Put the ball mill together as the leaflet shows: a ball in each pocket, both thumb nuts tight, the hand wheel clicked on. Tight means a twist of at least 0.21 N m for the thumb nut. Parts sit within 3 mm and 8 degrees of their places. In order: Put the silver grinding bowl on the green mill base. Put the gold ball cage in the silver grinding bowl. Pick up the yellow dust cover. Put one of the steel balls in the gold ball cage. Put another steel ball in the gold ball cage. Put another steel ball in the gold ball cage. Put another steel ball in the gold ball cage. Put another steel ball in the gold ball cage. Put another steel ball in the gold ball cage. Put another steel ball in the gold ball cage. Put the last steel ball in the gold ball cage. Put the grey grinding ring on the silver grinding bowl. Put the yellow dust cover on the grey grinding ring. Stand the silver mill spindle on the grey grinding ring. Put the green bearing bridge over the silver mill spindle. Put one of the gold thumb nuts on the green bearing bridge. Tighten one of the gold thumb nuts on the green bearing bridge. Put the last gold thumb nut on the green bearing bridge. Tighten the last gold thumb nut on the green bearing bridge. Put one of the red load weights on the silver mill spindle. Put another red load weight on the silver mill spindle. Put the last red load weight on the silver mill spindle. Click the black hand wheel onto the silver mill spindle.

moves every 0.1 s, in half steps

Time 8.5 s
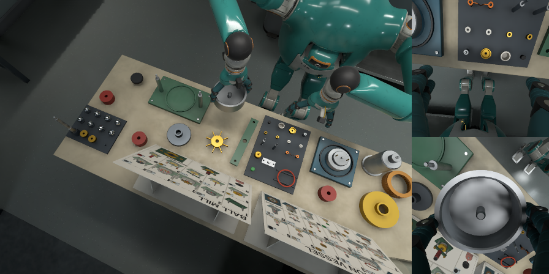C570 R519679361500600499593500536112t500435646i512565647m488564648e508622434 L594693343500600500406500534126t500575645i512426647m488426647e664655329

R423482528
R421492532
R423490533
R421490532
R423490533
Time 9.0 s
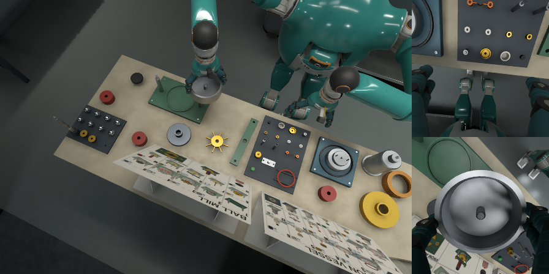C570 R497679369501600499593500536112t500435646i512565648m488564648e503627442 L594693343500600500406500534126t500575645i512426647m488426647e664655329

R423488533
R423488533
R421494532
R424504531
R441528523
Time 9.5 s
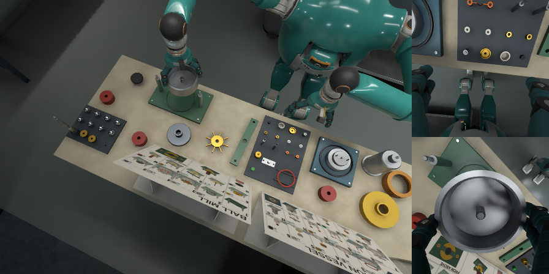C570 R476681378501600499593500536112t500435646i512565647m488564648e501631447 L594693343500600500406500534126t500575645i512426647m488426647e664655329

R460550515
R481562509
R496562505
R504558502e491518505
R502554501
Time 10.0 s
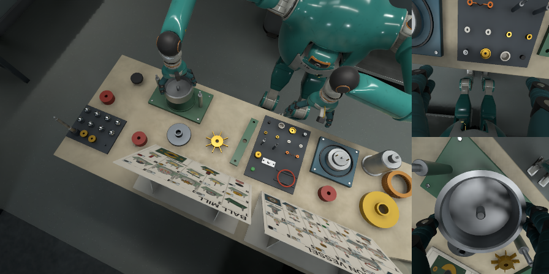C570 R472700379500600500593500536112t500435646i512565648m488564648e498635449 L594693343500600500406500534126t500575645i512426647m488426647e664655329

R502544501
R504536500
R505524498
R504518500
R503508499
